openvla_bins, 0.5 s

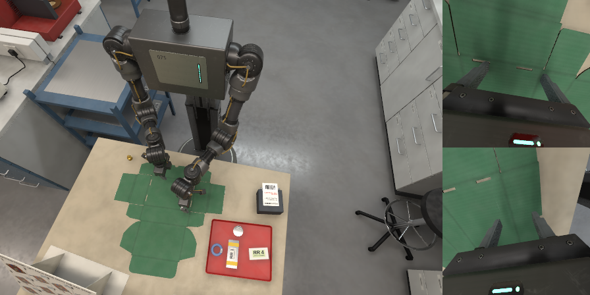R -292 128 1187, 0 47 88, 13 -88 47, 64. L -166 272 1162, 3 45 89, -17 88 -44, 109. Base. Camera 2036, 0 -45 -89

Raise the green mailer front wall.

128 131 151 128 128 128 255 128 128 128 128 128 128 255 128 128 128
